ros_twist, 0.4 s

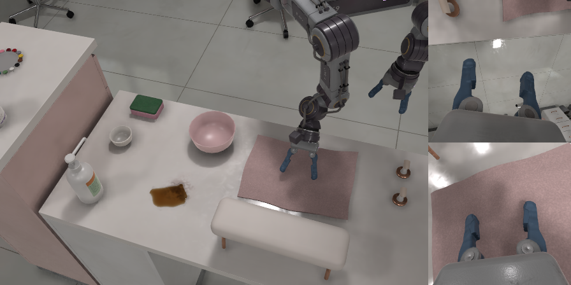R 391 -257 789, 64 -37 -67, -50 -87 0, 72. L 311 0 924, -1 -18 -98, -74 -66 13, 72. Base. Camera 1022 -511 1804, -61 3 -79, 17 98 -9

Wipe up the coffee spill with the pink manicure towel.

right_twist: {linear: {x: -0.002, y: 0.000, z: -0.019}, angular: {x: 0.00, y: 0.00, z: 0.00}}
right_gripper: {position: 0.072}
left_twist: {linear: {x: 0.000, y: 0.000, z: 0.000}, angular: {x: 0.00, y: 0.00, z: 0.00}}
left_gripper: {position: 0.072}
cmd_vel: {linear: {x: 0.000, y: 0.000}, angular: {z: 0.000}}
